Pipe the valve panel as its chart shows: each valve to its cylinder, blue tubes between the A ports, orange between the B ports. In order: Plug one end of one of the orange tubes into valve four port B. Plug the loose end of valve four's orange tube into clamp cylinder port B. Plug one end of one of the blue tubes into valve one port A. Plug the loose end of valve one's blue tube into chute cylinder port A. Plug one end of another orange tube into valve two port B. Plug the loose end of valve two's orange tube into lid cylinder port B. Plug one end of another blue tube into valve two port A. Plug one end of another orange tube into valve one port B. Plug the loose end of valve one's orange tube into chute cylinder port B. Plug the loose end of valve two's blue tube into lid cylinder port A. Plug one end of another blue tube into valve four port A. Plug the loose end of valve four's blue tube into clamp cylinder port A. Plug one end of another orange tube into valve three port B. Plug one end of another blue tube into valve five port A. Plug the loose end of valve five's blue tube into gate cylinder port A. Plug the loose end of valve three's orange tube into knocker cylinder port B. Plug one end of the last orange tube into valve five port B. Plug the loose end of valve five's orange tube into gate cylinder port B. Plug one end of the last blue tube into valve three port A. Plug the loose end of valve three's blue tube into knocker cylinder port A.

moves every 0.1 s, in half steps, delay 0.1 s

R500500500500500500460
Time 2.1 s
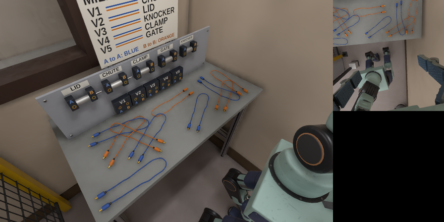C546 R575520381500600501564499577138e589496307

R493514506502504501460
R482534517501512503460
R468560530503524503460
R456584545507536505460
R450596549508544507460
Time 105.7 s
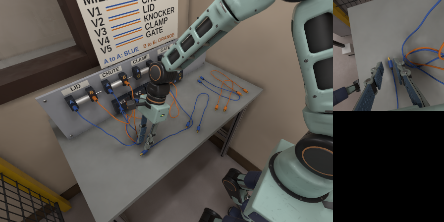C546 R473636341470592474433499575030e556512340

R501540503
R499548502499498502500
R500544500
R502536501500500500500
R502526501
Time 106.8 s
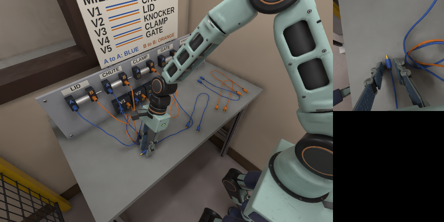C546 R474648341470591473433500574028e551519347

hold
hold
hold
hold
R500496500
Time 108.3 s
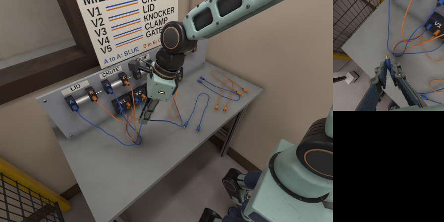C546 R478601349459591500501500600012e576498312

R512478617500558500500
R513492622500560500500
R508500624503562499500
R499506623503560499500
R486516619503560499500
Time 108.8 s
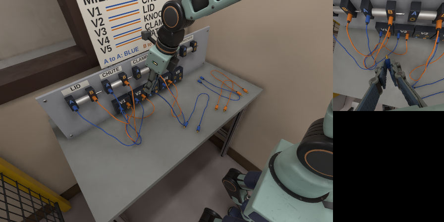C546 R481598382466591522554501584012e569500319

R474524612502556501500
R461530590502538501500
R462530562502516501500
R468524541504506502500
R477516525
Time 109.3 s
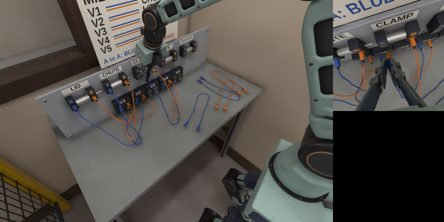C546 R472605404474591531577501564012e554509331

R487508510
hold
R500500500
hold
hold
R496500505500498500500
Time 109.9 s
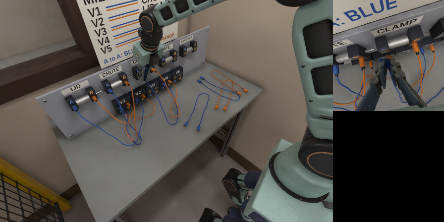C546 R471605405473591532577500564012e553510332

R492502510500496500500
R488502513
R488500513
R488498513
R487496516
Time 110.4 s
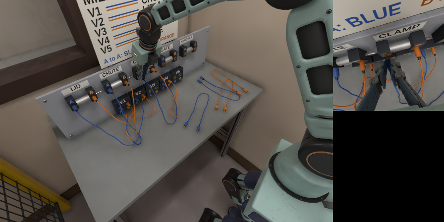C546 R469606408473591531575500566012e551512334

R483494521
R479494524
R480496522
R488500514
R496500505
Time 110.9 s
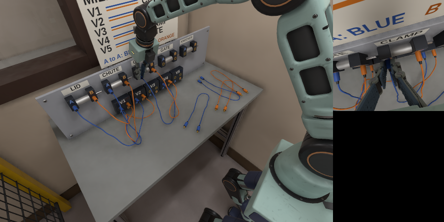C546 R467606410475592529575500566012e548514337

R503500497
R504500495
hold
hold
R503498497501500498518
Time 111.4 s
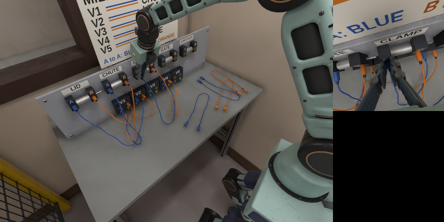C546 R467606410472591531575500566012e550513335

R503498499
hold
R501500498
R502502494
R506498492
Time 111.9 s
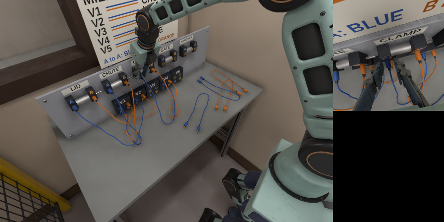C546 R468606409473591532575500566030e550512334

R516488481
R533478468498496499500
R560474453497476501500
R586478449497454501500
R601492464500442500500
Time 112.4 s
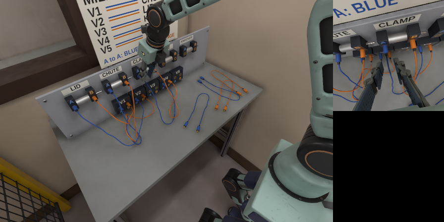C546 R481601399467591526563500578030e564504328

R601512481498438499500
R598526497496436498500
R603532507498432499500
R605536513497430501500
R607540513498430499500
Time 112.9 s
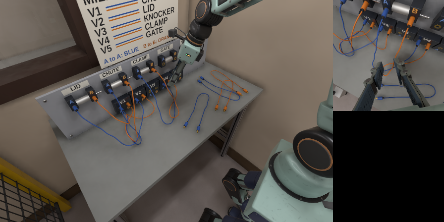C546 R509608398459591502505500600030e580502333

R605538513500430500500
R606538511500430500500
R609540512498430499500
R611544513499430497500
R606548511501430498500
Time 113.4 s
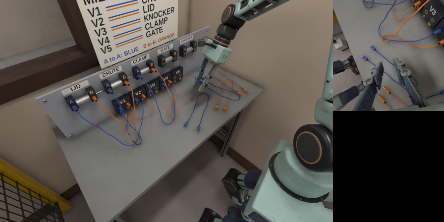C546 R539618402466591477443500582030e590509348

R602556509501430498500
R584558506500440500500
R559558503500452500500
R536548502503470499500
R520536499503486499500
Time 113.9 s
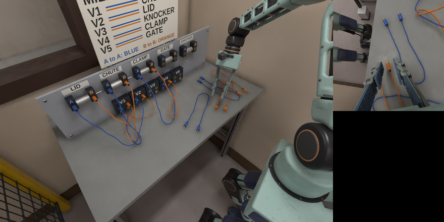C546 R559633403481591463411500545030e596519361

R510520497
R503508499501500498500
hold
hold
R499518502503498499500
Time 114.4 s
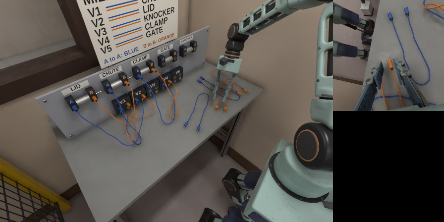C546 R560636403483592464410500543030e596520362

R499538502
R499546502503500499500
R500544500
R500534500
R500526500
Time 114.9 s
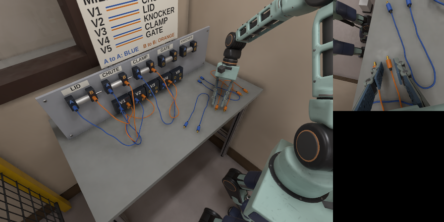C546 R560647403484592465409500542030e595525367

R500512500
hold
hold
R500500500500500500470
hold
hold
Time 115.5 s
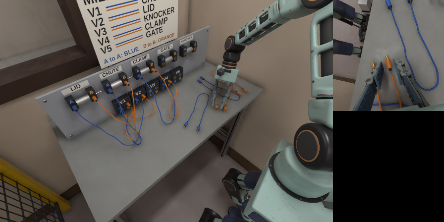C546 R560648403483592465409500542028e595525367

hold
hold
hold
R498496499
R488476493
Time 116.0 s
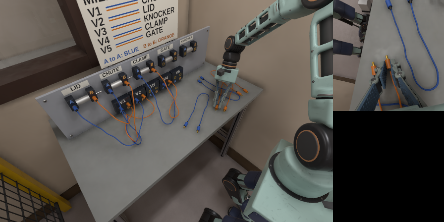C546 R560648403483592465409500542012e595525367

R472456480500506500500
R449444462500528500500
R429442447498550499500
R419448439498564499500
R416458435497570501500
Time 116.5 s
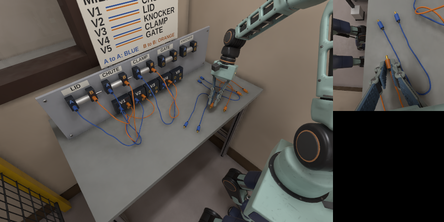C546 R549637396477592469420500560012e592515357

R420466437497570501500
R418468441499570502500
R413464443499572502500
R414458456499570502500
R421448493499570502500
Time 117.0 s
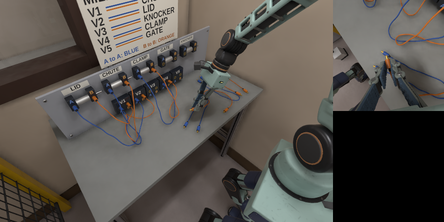C546 R523626377461592493483500598012e584500327

R431440532499570502500
R449440566499570502500
R464446587499572502500
R471462596499572502500
R468476604502570501500
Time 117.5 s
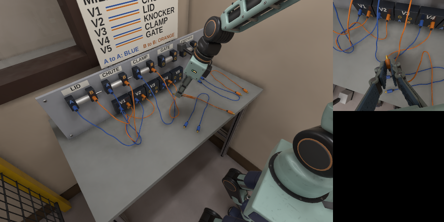C546 R509612388463592516541500591012e581498321

R464514600503556499500
R458552591502538501500
R454584574504518502500
R454600555
R457590536
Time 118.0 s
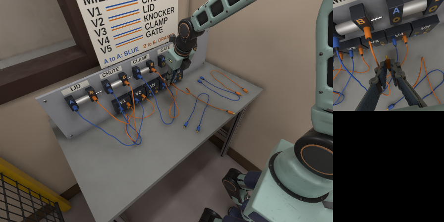C546 R497621415474591531576500565012e561510341

R462568525
R469546513
R476530505
R487514501
hold
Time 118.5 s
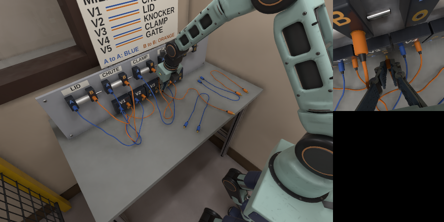C546 R488635420473591532576500565012e553518347

hold
hold
R498500506
R494500510498500499500
R490500513
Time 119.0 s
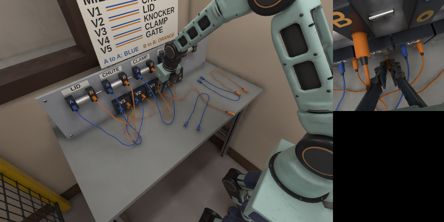C546 R487636422473591531576500565012e553519348

R490500513
R488498514
R486496518
R483494521
R479494524
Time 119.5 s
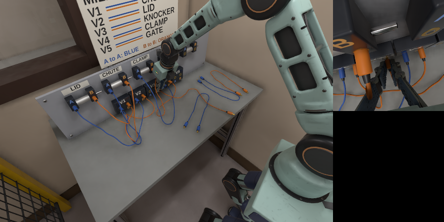C546 R485636424475592530576500565012e551522351

R480496522
R488498514
R495498507
R503500497
R506500496
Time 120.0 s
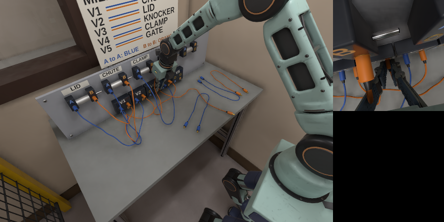C546 R484636425473591531576500565012e551522350

hold
R503498497
hold
R503498497498502499510
R503498499498502499509
hold
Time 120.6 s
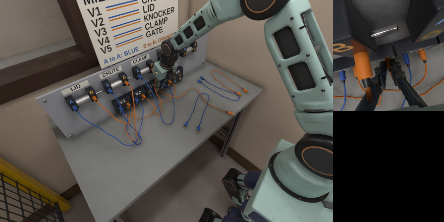C546 R485636425473591531576501565020e551521350

hold
R501502498
R502500494
R504498495
R505484493
R507474492
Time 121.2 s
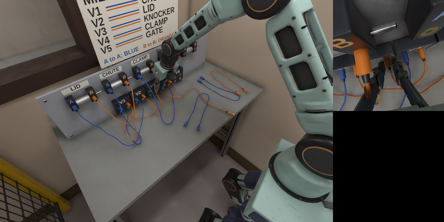C546 R485635424473591531576501565021e552520349

R505478493
hold
hold
hold
hold
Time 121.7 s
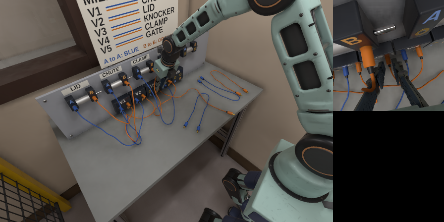C546 R486632423473591531576500565021e553518348

R516498509500498500486
R532494517
R539488520500500500500
R538478513
R541450489
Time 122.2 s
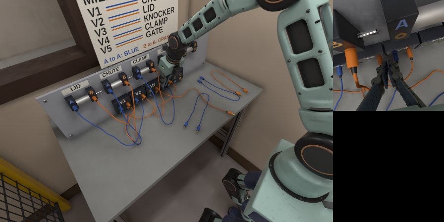C546 R494629426473591531576500565004e559516349

R540422465
R532424459
R528440468
R536434469498502499500
R550420468
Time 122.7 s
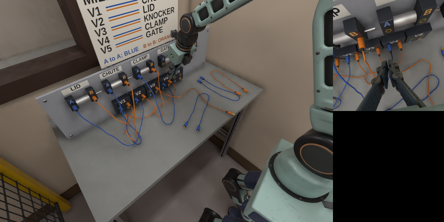C546 R502612418473591531576500565004e568507337

R569438505498504499500
R584470554
R584492584496504498500
R582500590496506498500
R580506589499506497500
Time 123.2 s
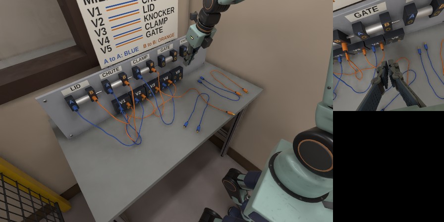C546 R525601430475592531579500562004e578504336

R580516589501506498500
R574538582500506500500
R563564569500506500500
R542590550501506498500
R527606530501506498500
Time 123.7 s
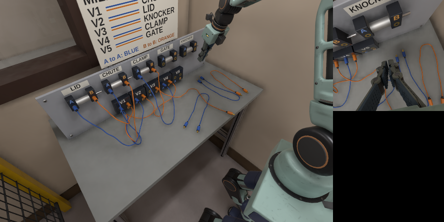C546 R543612450478592531582500558004e580511349

R513598516501506498500
R508578507
R503552503
R502536501
R500518500
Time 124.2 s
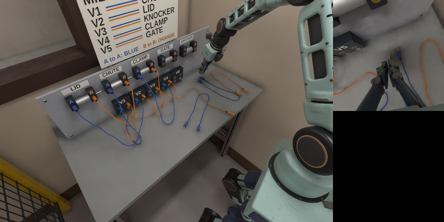C546 R546633454479593531583500555004e580520361

hold
hold
R500498500500502500526
hold
R500500500500500500500
hold
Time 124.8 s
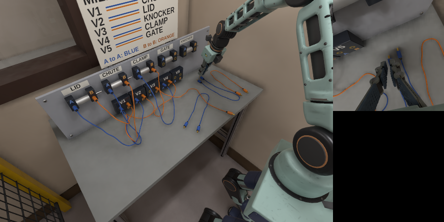C546 R545634453480593532584500555020e579520362

hold
hold
R500504500
R499520502504496502500
R500538504507492505500
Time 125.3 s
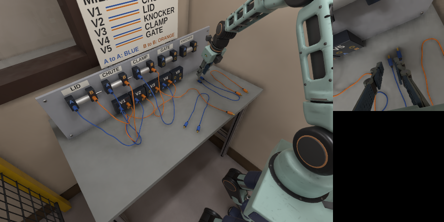C546 R545636454479592533583499556030e580521362

R501550503507494505500
R502546501
R498538499502498501500
R499526502
R500514500
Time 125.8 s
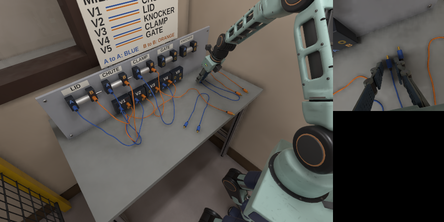C546 R546647454476591535581499558030e583526368

hold
hold
hold
R500500500500500500470
hold
hold
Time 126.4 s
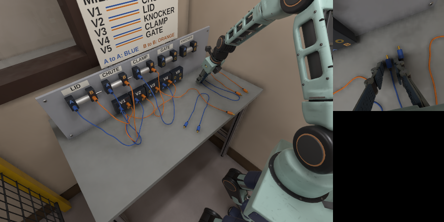C546 R546648454476591535581499559018e583526368

hold
hold
hold
R503486497
R505460493
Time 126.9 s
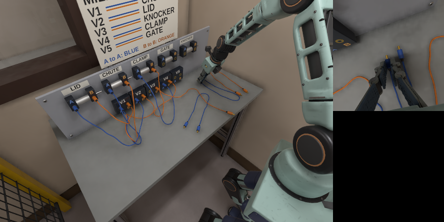C546 R546648454476591535581499559012e583526368

R509424489
R513394484498498499500
R516376483
R513370479497496501500
R498380467
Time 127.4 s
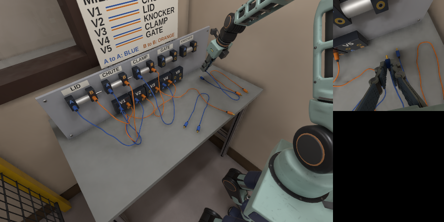C546 R549622450475591534580499559012e585515356

R476392449498496499500
R446428432
R419474424498496499500
R408522441
R408562471498496499500
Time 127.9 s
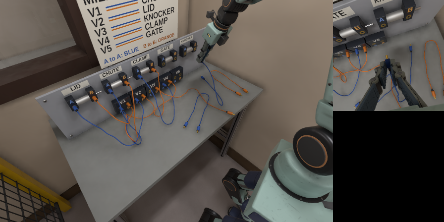C546 R535603434474591533578500562012e583504337

R422592507
R438604535499496502500
R451598545
R464582541502498501500
R475556529
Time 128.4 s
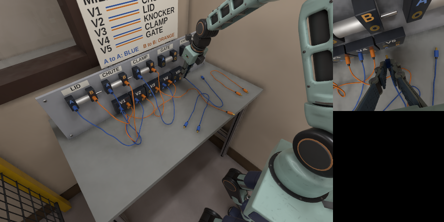C546 R516630440474592531576500565012e570517355

R485536520
R492522514
hold
hold
R500500500
